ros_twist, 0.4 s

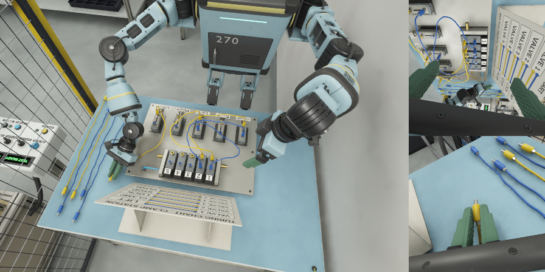R 664 -438 26, 76 -33 -56, -40 -92 0, 11. L 619 74 346, -9 -37 -93, 97 -25 1, 110. Base. Camera 943 -25 911, -51 -7 -86, -15 99 1

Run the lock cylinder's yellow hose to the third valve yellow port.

right_twist: {linear: {x: -0.043, y: 0.050, z: 0.190}, angular: {x: 0.19, y: 0.41, z: -0.27}}
right_gripper: {position: 0.000}
left_twist: {linear: {x: 0.000, y: 0.000, z: 0.000}, angular: {x: 0.00, y: 0.00, z: 0.00}}
left_gripper: {position: 0.110}
cmd_vel: {linear: {x: 0.000, y: 0.000}, angular: {z: 0.000}}
